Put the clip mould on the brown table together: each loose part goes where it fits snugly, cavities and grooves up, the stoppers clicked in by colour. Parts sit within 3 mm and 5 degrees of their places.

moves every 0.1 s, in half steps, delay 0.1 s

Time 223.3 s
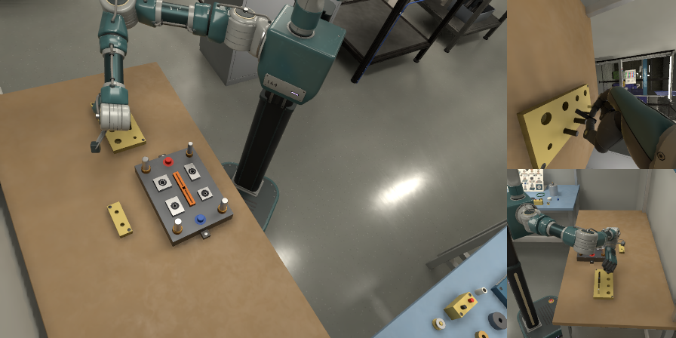C554 R437725441531579553414498552000t518535607i519554608m506545565r490543557l478541552e442652477

R481502527516514491500e501482481
R482502525516514491500e501490481
R483506528515514489500e501498487
R483508528515514489500e501498485
R484510530514514490500e500506483
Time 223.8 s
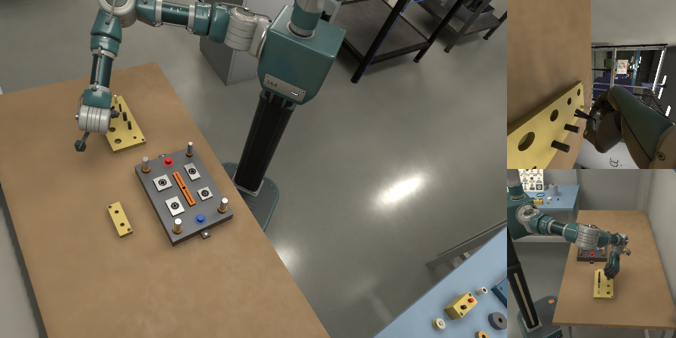C554 R432727449546566560422498563000t518535607i519554608m506545565r490543557l478541552e442649472

R486512527514514490500e501508481
R491516524512512490500e501512481
R495518518507508492500e501512481
R499520508
R501512503502500501500
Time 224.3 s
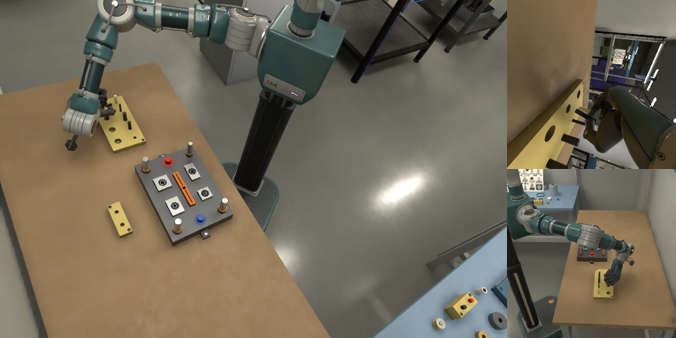C554 R430730454556557560428498569000t518535607i519554608m506545565r490543557l478541552e442650469

hold
hold
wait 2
R504500500
R505502498
R505504498
